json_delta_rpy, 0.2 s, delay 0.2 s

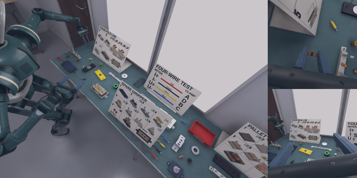R 435 -183 328, 53 84 -7, 84 -52 18, 110. L 407 524 107, 28 -32 -91, -76 -65 0, 27. Base. Camera 671 -707 953, 15 56 -81, 99 -13 9

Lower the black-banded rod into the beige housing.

{"left": {"position": {"x": 8.5, "y": -44.8, "z": 3.9}, "grip": 0.00}}
